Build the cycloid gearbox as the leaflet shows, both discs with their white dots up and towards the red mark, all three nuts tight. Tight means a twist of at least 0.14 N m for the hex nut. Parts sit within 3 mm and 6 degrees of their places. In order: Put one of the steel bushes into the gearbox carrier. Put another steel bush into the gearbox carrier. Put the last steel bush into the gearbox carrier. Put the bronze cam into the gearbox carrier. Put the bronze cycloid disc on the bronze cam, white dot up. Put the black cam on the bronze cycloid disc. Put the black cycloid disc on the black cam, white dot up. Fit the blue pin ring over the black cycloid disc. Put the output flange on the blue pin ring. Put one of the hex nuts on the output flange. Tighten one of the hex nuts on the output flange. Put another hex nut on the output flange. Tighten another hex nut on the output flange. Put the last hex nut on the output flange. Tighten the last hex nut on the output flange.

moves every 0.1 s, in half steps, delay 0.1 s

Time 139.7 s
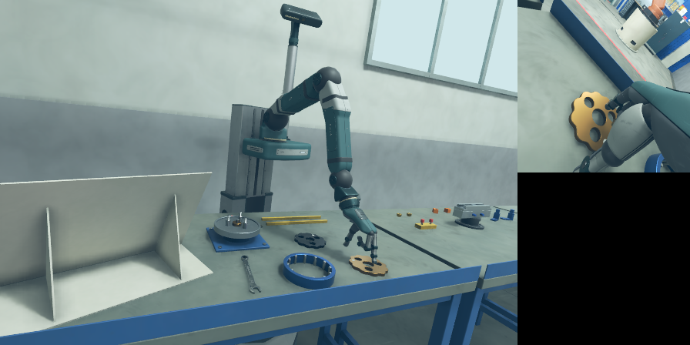C510 R588590453500600500549500413069t515488623i515602625m506544574e554456505

Rt500516497
Rt500511490i500495497
Rt501511484i500491486
R498502501t501508490i501490487
R499502503498500501500t500504502i501492495m500500499
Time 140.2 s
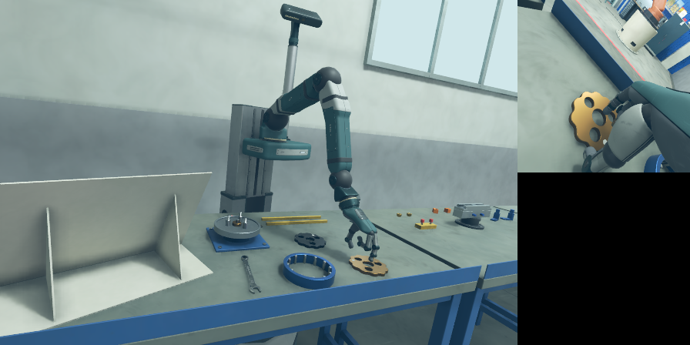C510 R588590453500600499550500413038t516511615i515585622m506544574e554456505

Rt499500498i500499495m500499500
R500502500t499503497i500498499
R500504500500500500500t500509495i501492498m500500497
R500506500t500500497i500500496m500501500
R500506500t500499501i500500499m500501500
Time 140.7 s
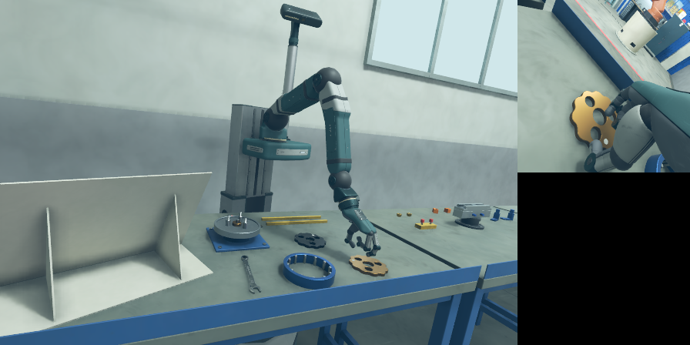C510 R588591453500600499550499414026t515519609i516576612m506543573e554457505

R500506500t500495499i499504497m500500502
R498508501i500502498
R498510501
R500510500i500501499
R502510499
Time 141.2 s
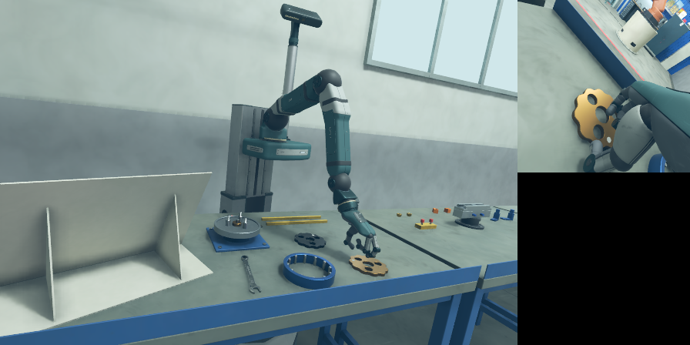C510 R587593453500600499550499414030t516516607i516578608m506544574e554458504

R500512500
R500514500
R500516500
R500516500
R500516500
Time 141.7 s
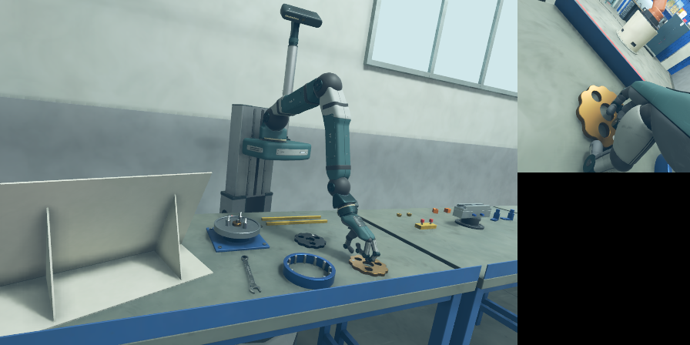C510 R588597453500600499550499414030t516515607i516578608m506544574e555462503

R500516500
R500512500
R500506500
hold
hold
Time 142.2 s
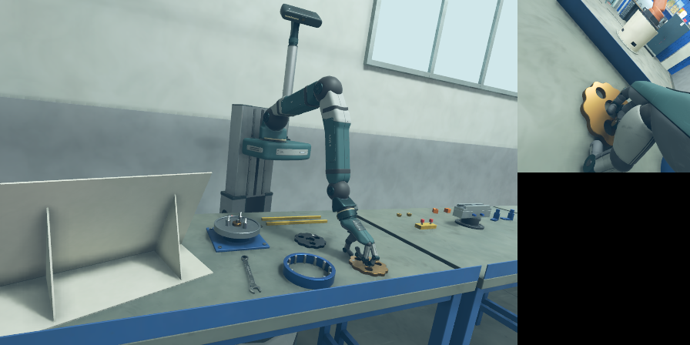C510 R588600453500600499550499414030t516515607i516578608m506544574e555464502

Rt501505499i501495500
hold
Ri501495500
Rt500504500i500495500
Rt500503500
Ri500500501
